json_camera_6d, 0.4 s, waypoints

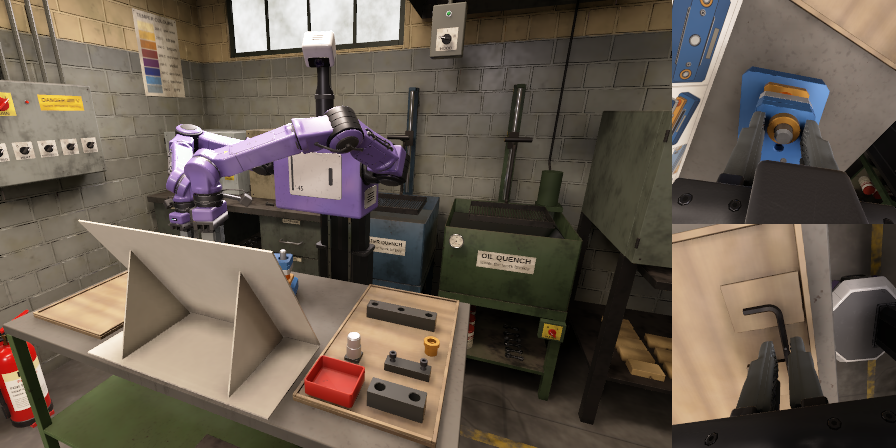R -457 75 1104, 0 95 31, 37 -29 88, 15. L -305 70 883, 1 95 31, 7 -30 95, 37. Base. Camera 453, -1 -95 -30
{"right": {"position": [-0.457, 0.075, 1.104], "rotation": [-0.927, -0.116, 0.356, 0.374, -0.287, 0.882], "gripper": 0.015}, "left": {"position": [-0.305, 0.070, 0.883], "rotation": [-0.997, -0.016, 0.069, 0.071, -0.305, 0.950], "gripper": 0.037}, "base": [0.000, 0.000, 0.000]}

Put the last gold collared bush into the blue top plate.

{"right": {"position": [-0.456, 0.075, 1.104], "rotation": [-0.927, -0.117, 0.356, 0.375, -0.287, 0.882], "gripper": 0.015}, "left": {"position": [-0.274, 0.036, 0.855], "rotation": [-0.997, -0.015, 0.070, 0.071, -0.305, 0.950], "gripper": 0.037}, "base": [0.000, 0.000, 0.000]}
